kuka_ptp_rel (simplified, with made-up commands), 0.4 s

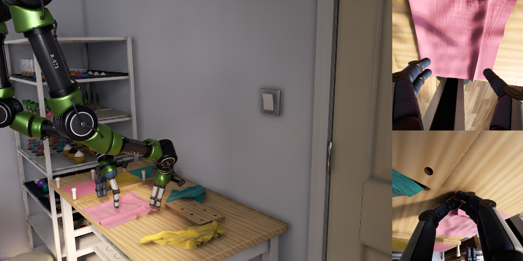R joints -2 9 61 43 -54 125, 490 -117 807, -21 18 -96, -74 -67 4, 0, tips 0 -6 147, 12 5 147, -12 5 149. L joints -39 -7 88 -148 60 -61, 336 -40 848, 0 6 -100, 2 -100 -6, 99, tips 0 59 145, 12 -57 147, -12 -58 147. Torso joints 802. Base. Camera -204 -1303 1383, 59 78 -21, 80 -60 -3

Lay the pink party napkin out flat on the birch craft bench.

R: GRIP(0.1)
L: PTP_REL {A1 -6.42, A2 2.21, A3 -6.72, A4 -2.94, A5 -4.81, A6 4.15}
L: GRIP(99.6)
